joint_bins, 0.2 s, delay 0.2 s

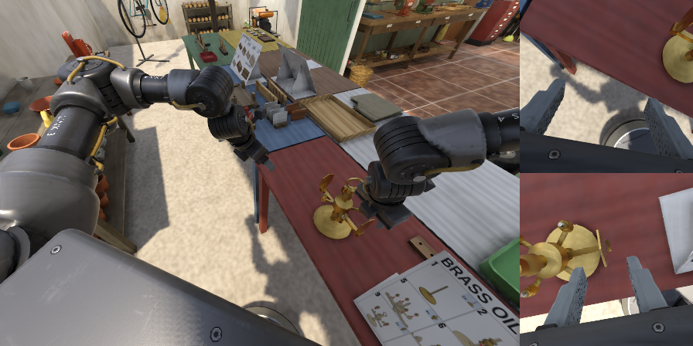R joints 113 10 -121 121 -72 -3 62, 474 -170 242, 22 -22 -95, -72 -69 -1, 43. L joints 94 40 -92 121 -70 -19 -43, 545 181 273, 42 -25 -87, -51 -86 0, 84. Torso joints 862. Base. Camera 124 28 715, 62 24 -75, 36 -93 0

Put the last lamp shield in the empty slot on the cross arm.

149 121 131 138 129 141 138 208 127 127 128 127 128 128 127 194 129 128 128 128
